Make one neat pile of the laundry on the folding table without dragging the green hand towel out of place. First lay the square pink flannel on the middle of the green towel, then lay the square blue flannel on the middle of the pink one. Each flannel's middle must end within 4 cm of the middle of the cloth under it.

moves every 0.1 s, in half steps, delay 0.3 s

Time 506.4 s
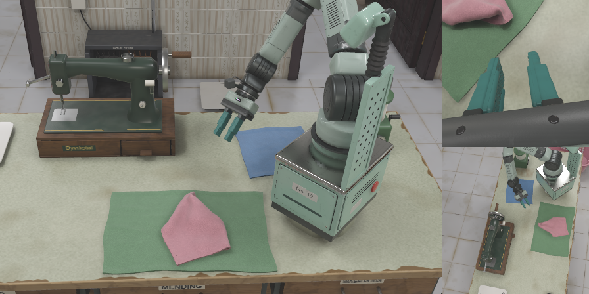C538 R510752585453570446424500565030e583644628

R575540565503530495500
R571540560503528495500
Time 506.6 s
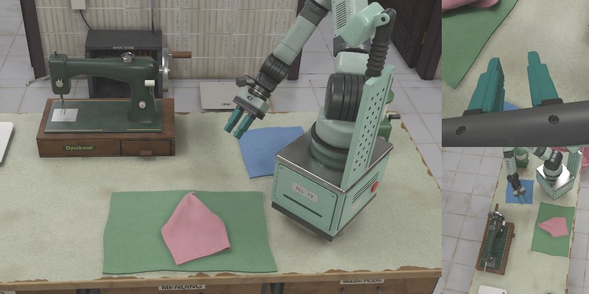C538 R519756595447571454434500575030e594645630

R556532549503522497500
R542524535503516497500
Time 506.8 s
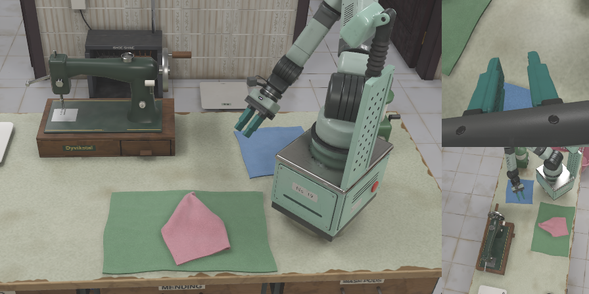C538 R527760602443572460443500582030e603648630

R523514520
R508504506
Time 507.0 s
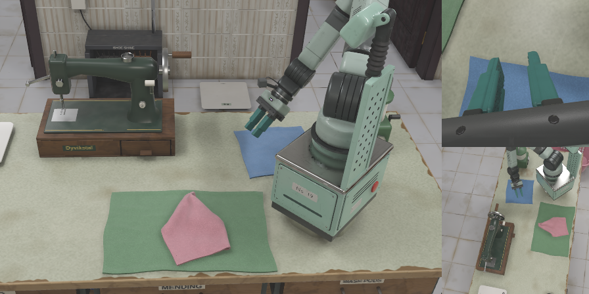C538 R535764609441574467452500588030e611651629

hold
hold
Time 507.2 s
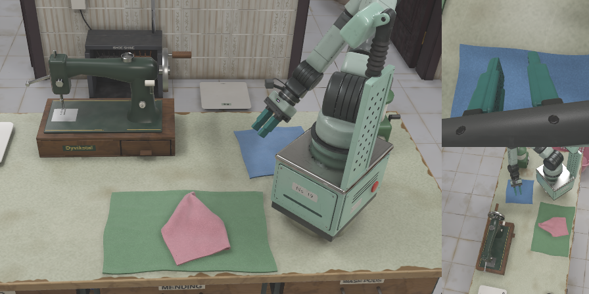C538 R540767613439574472457500591030e617653629

R482518495500502500500
R465536491
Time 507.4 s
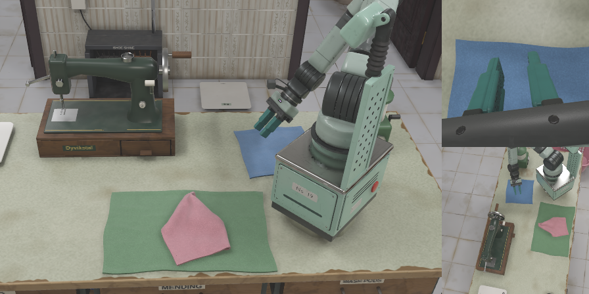C538 R541767614439574472458500591030e617653628

R454548487
R456548486
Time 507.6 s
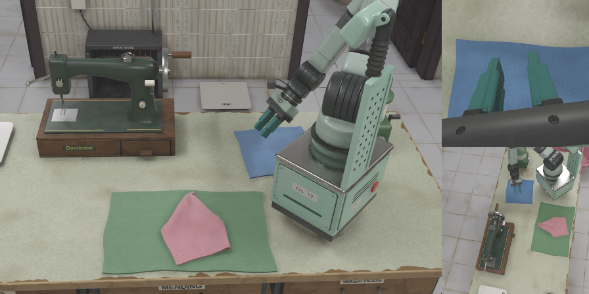C538 R541768613439575473458500591030e617653628

R464546489500500500500
R475546493
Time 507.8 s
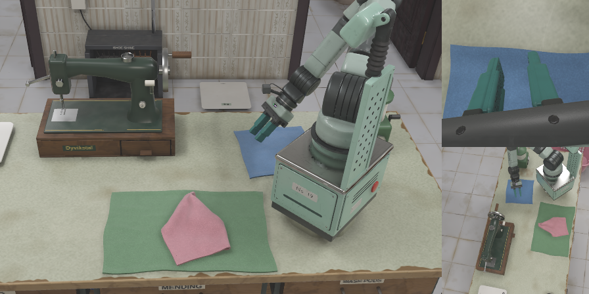C538 R536772612439574473459500591030e617658631

R489538496500500500500
R497530497
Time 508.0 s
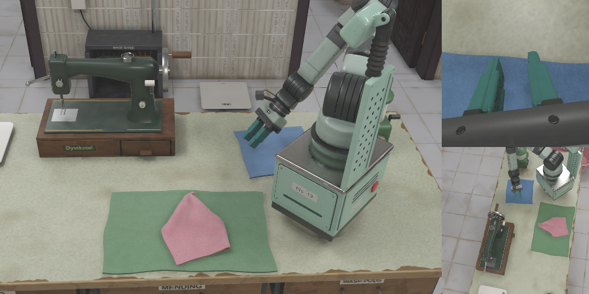C538 R532776611439574473459500591030e615666635

R500518500
R500506500500500500490
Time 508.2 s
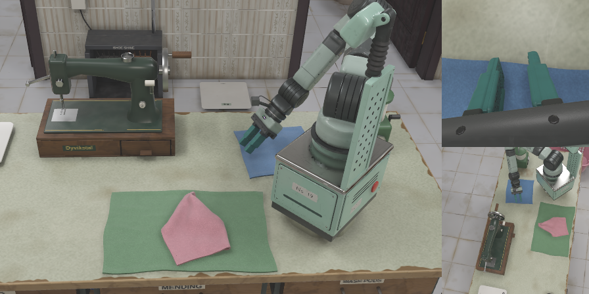C538 R529782610439574472459500591030e613672637

R498506501500500500490
R496506501500500500490
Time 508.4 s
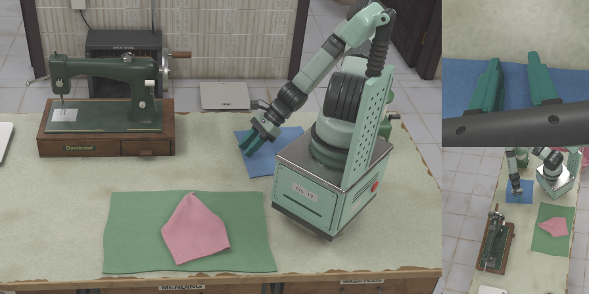C538 R529784610439574472459500591030e613676638

R494506500500500497490
R492506499500500497490
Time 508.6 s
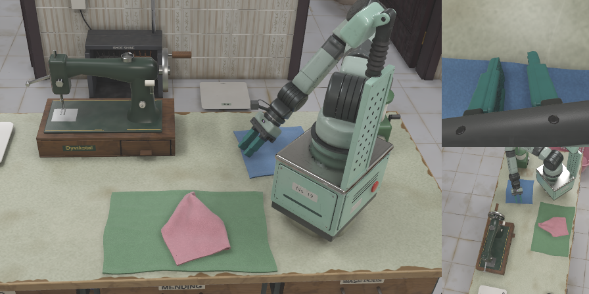C538 R529784610439574472459500591022e614676638

R493506498500502500495
R493506498500502500495
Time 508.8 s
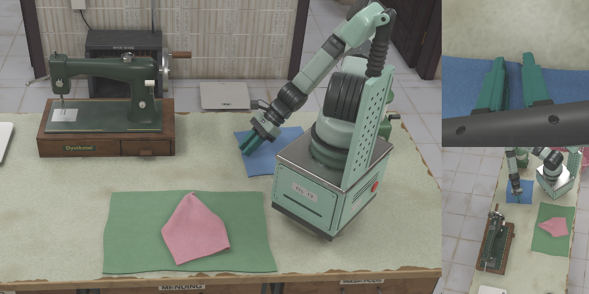C538 R529784610439574472458500591013e614677638

hold
hold
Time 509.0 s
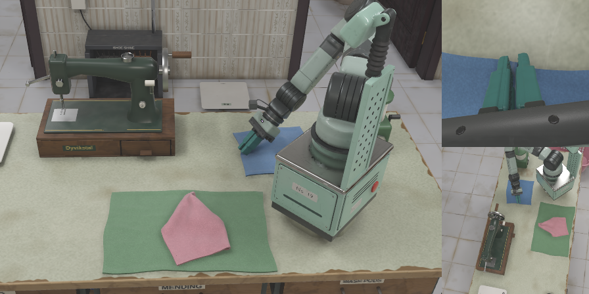C538 R528784610439574472458500591005e612676638

hold
R500482500500500503490
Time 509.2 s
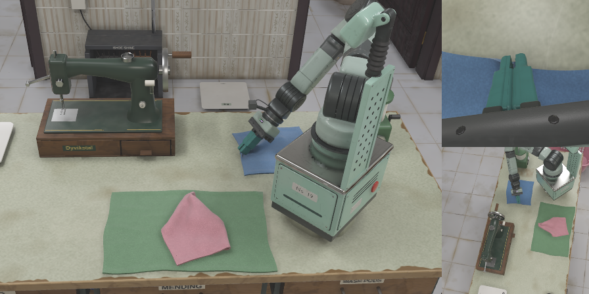C538 R528784610439574472459500591004e613677638

R502456499
R504428499498500504500
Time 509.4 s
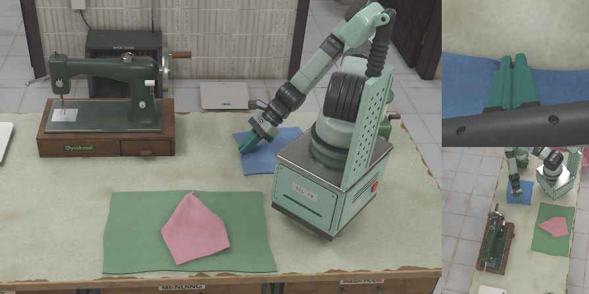C538 R527784610439574472459501591004e612677638

R507410502498500507500
R508398503497500508500
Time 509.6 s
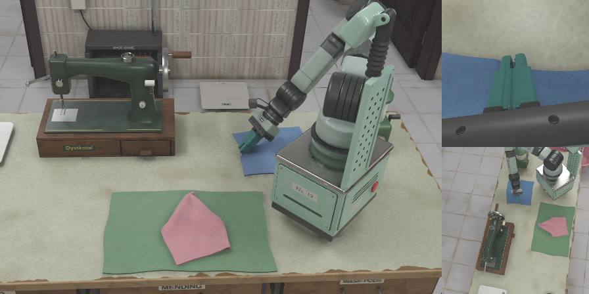C538 R528783610439574472459500591004e613676638

R507394502497500508500
R508392501497500505500
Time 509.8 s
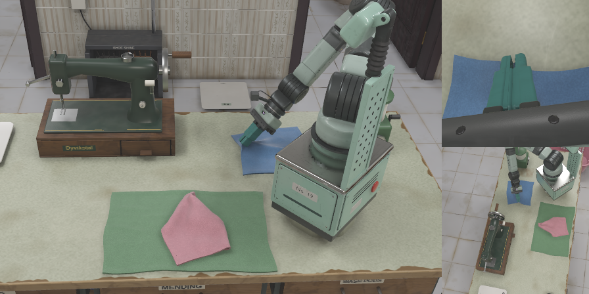C538 R528774610437573472459500591004e614669636

R507392499497498505500
R506392500
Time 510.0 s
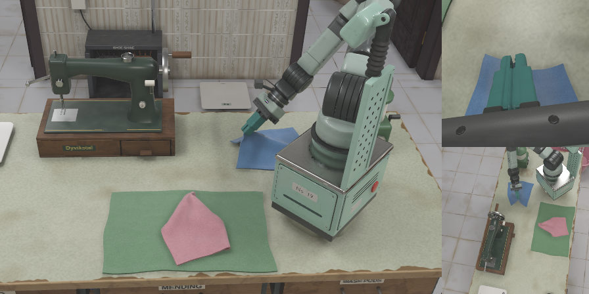C538 R529763610435571472459500591004e615658632

R506394500
R506392500
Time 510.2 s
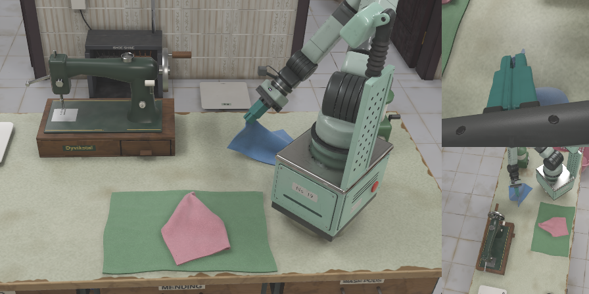C538 R530754610434570471460500591004e615647626

R504396499e477414401
R495400488498492501500
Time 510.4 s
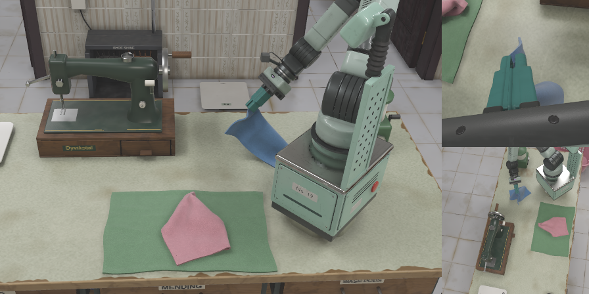C538 R531740610434569470459500591004e613635617

R486408472498482501500
R472434456498472501500
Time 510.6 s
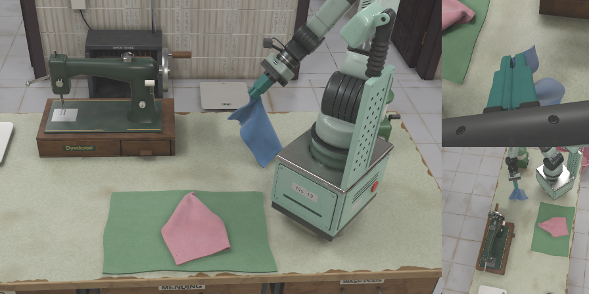C538 R531729610434569470459500591004e610623607

R464464444498466501500
R459484438498462501500
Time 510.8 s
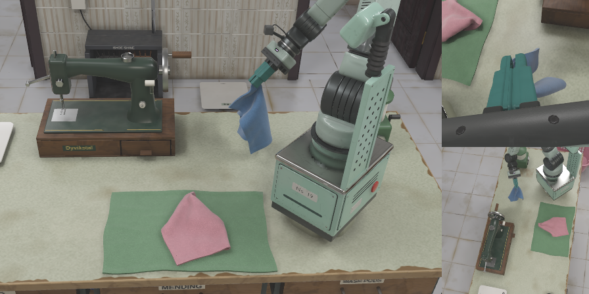C538 R531719608435569468456500590004e607615596

R459490438500462500500
R459494438500462500500e473508524
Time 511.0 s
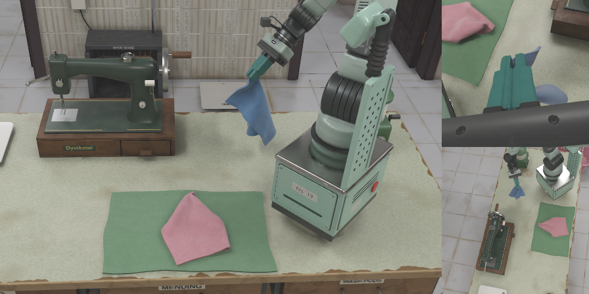C538 R528713603438568461446500584004e602610589

R460494439500462500500e474512528
R462496441498462501500e467514529
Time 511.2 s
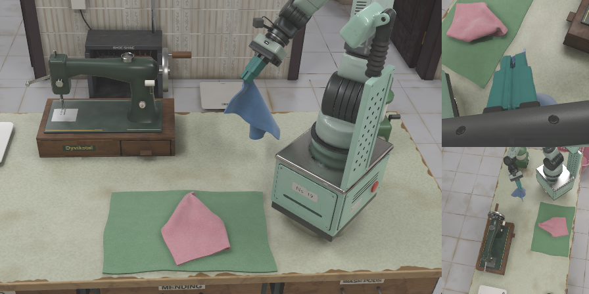C538 R523711597444568453435500576004e599610590

R462498441498464501500e460514527
R462500438500462500500e456516528
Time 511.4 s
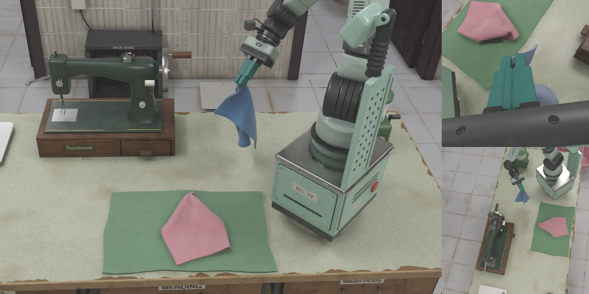C538 R519711590451568446426500567004e596611592

R463500439500462500500
R463500442498464501500
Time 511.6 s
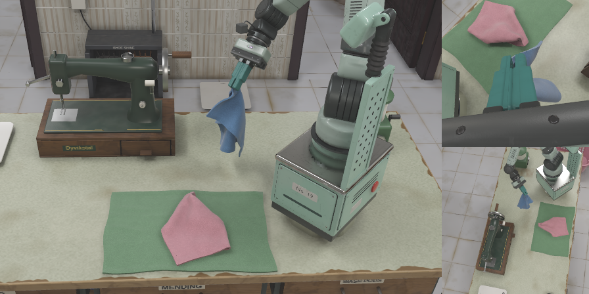C538 R515710584459568439417500556004e593612595

R462502441498462501500
R464504441500462500500
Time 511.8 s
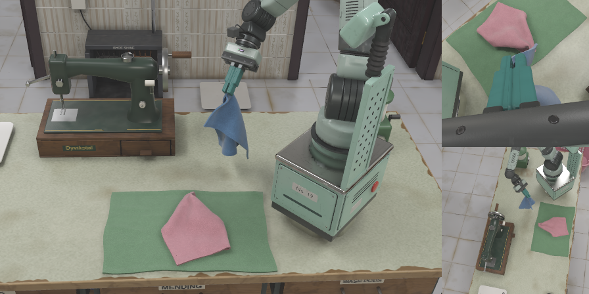C538 R512710579466568435412500547004e588614598

R463504439500462500500
R462506441498464501500
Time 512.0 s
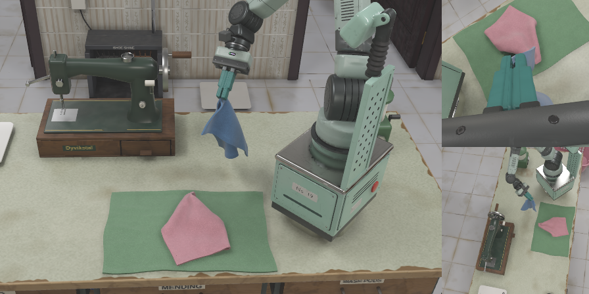C538 R507710571477568430405500532004e582616601

R463506442498464501500
R467506447498466501500
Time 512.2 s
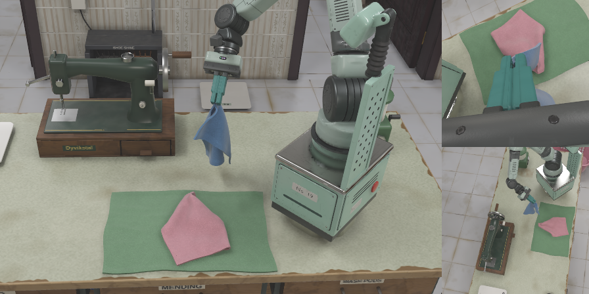C538 R503711565487568428402500518004e575618603

R472504453500470500500
R477502462500476500500
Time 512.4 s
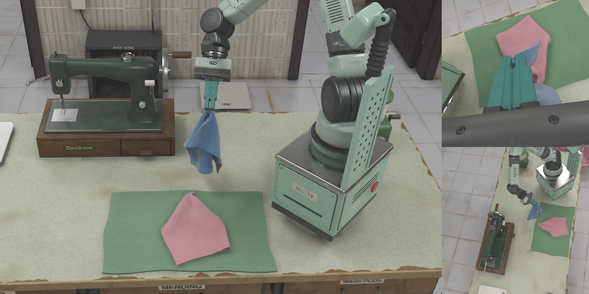C538 R499712558496567426400500505004e567621605

R482502473500484500500e463520503
R491502487500492500500e481514506
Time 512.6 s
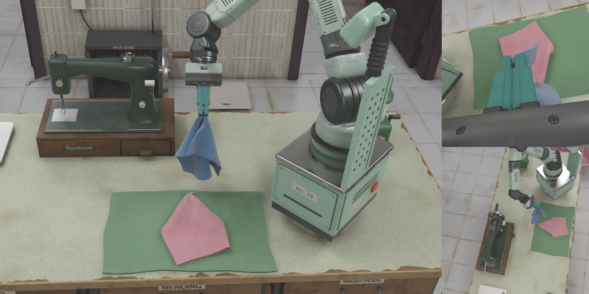C538 R496712553505567426400500493004e560624605

Re494506502
hold
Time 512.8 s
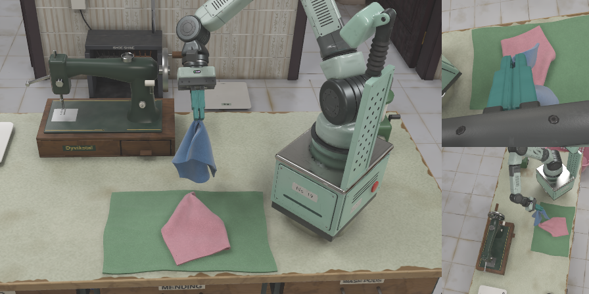C538 R493712549511567427401500485004e554626604

hold
hold
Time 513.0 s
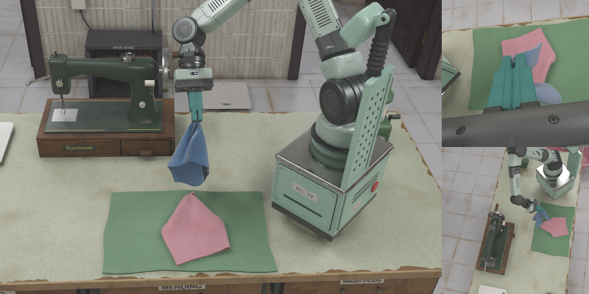C538 R493713548513567427402500483004e552628605

hold
hold
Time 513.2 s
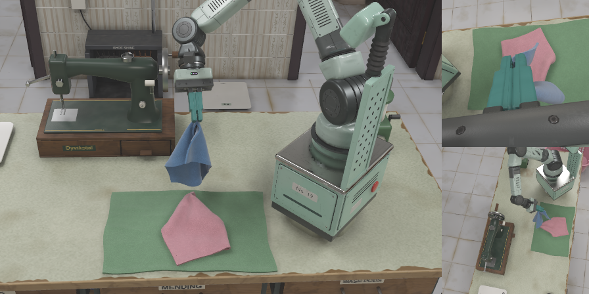C538 R493713548513567427402500482004e552628605

hold
hold
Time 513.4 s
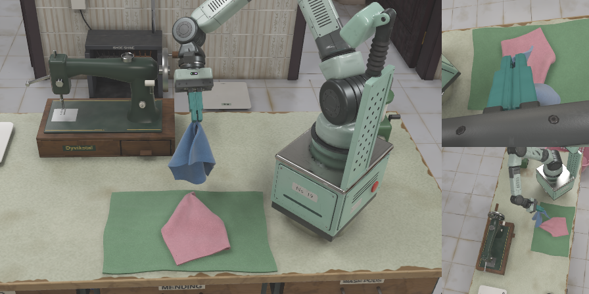C538 R493713548513567427402500482004e552628605

hold
hold
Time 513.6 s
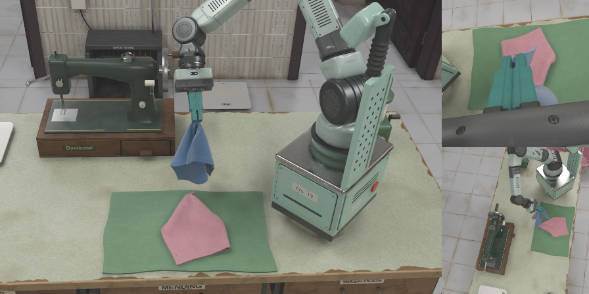C538 R493713548513567427402500483004e552628605

hold
hold
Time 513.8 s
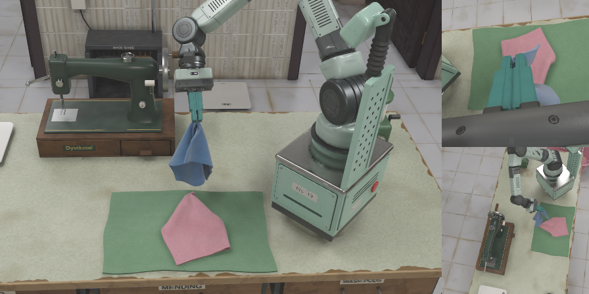C538 R493713548513567427402500483004e552628605

hold
hold
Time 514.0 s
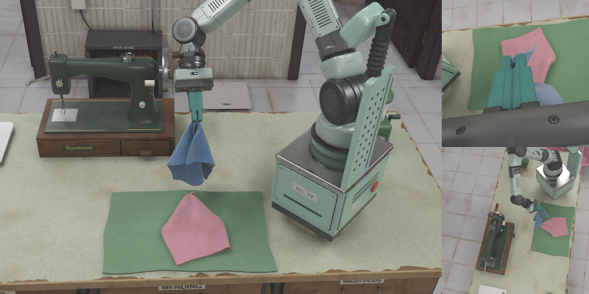C538 R493713548513567427402500483004e552628605

hold
hold
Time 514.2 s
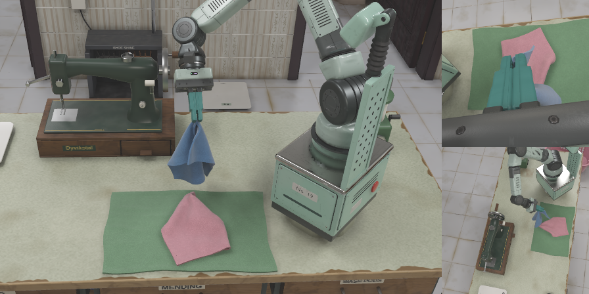C538 R493713548513567427402500483004e552628605

hold
hold
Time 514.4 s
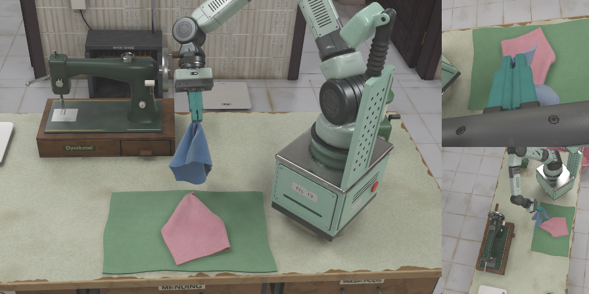C538 R493713548513567427402500483004e552628605

hold
hold
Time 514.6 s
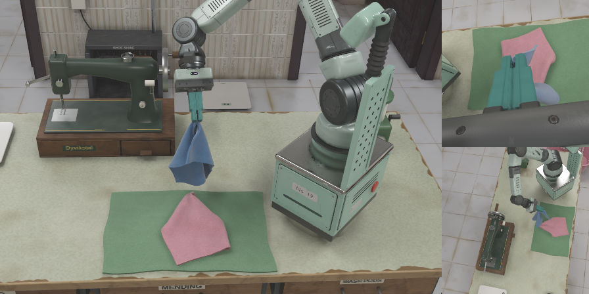C538 R493713548513567427402500483004e552628605

hold
hold
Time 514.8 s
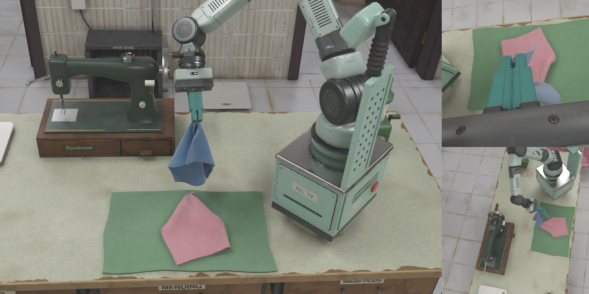C538 R493713548513567427402500483004e552628605

hold
hold
